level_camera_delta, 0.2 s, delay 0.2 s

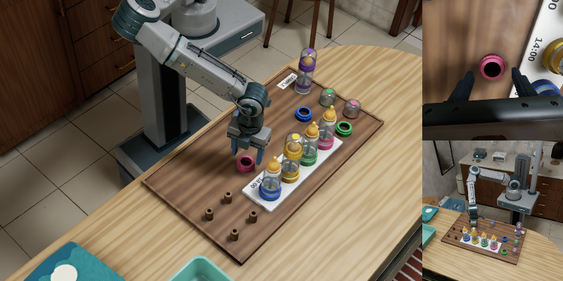R 116 1198 983, 0 100 0, 89 0 -45, 64. Base. Camera 1260, 1 76 65, 100 -1 0

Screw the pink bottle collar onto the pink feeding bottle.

R500506501500493500500 B500500500
